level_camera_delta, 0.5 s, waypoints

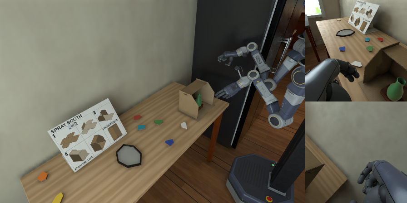R 532 624 1320, -34 93 16, -84 -38 40, 21, tips 17 21 106, 17 72 107, 6 44 74, -10 40 66, -22 39 59. L 442 721 1027, -34 81 48, 82 0 57, 62, tips 15 -8 124, 24 -85 125, 6 -85 125, -10 -41 66, -21 -39 60. Base. Camera 946, -4 59 81, 100 7 0

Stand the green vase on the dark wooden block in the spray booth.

done
